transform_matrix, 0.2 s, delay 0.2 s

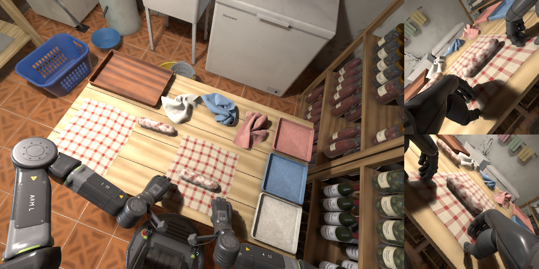R 327 -121 16, 4 1 -100, 96 26 5, 24, tips 14 26 124, 21 65 125, 4 65 125, -13 66 122, -27 68 109. L 329 96 16, 4 -1 -100, -96 26 -4, 27, tips 14 -24 125, 21 -66 125, 4 -65 125, -12 -66 122, -28 -68 109. Base. Camera 271 -4 858, 39 5 -92, 33 -94 9
right matrix: -0.261 0.964 0.045 0.327 0.965 0.261 0.011 -0.121 -0.001 0.046 -0.999 0.016; gripper: 0.024; thumb: 0.014 0.026 0.124; index: 0.021 0.065 0.125; middle: 0.004 0.065 0.125; ring: -0.013 0.066 0.122; little: -0.027 0.068 0.109
left matrix: -0.265 -0.963 0.042 0.329 -0.964 0.264 -0.012 0.096 0.000 -0.044 -0.999 0.016; gripper: 0.027; thumb: 0.014 -0.024 0.125; index: 0.021 -0.066 0.125; middle: 0.004 -0.065 0.125; ring: -0.012 -0.066 0.122; little: -0.028 -0.068 0.109
base: 0.000 0.000 0.000

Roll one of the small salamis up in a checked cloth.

right matrix: -0.260 0.964 0.045 0.335 0.966 0.260 0.010 -0.120 -0.002 0.046 -0.999 0.013; gripper: 0.011; thumb: 0.015 0.031 0.124; index: 0.021 0.057 0.125; middle: 0.004 0.057 0.125; ring: -0.013 0.058 0.122; little: -0.027 0.060 0.109
left matrix: -0.263 -0.963 0.048 0.336 -0.965 0.263 -0.012 0.095 -0.001 -0.050 -0.999 0.013; gripper: 0.011; thumb: 0.015 -0.033 0.125; index: 0.021 -0.057 0.126; middle: 0.004 -0.057 0.125; ring: -0.012 -0.058 0.122; little: -0.028 -0.059 0.109
